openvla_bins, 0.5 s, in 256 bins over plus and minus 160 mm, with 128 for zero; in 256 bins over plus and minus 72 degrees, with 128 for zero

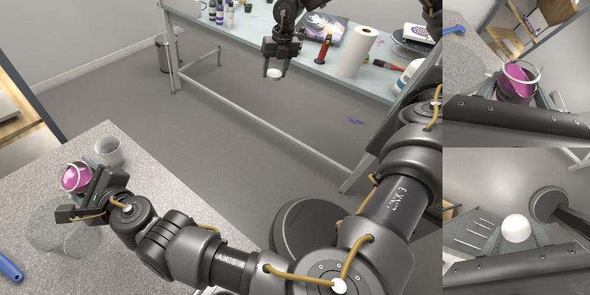R 186 -262 813, -3 64 77, 100 -1 4, 56. L -309 62 511, -78 -34 52, 40 -92 0, 67. Camera 652, 3 -64 -77

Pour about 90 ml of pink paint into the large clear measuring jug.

128 128 128 128 128 128 115 108 141 116 132 129 127 136
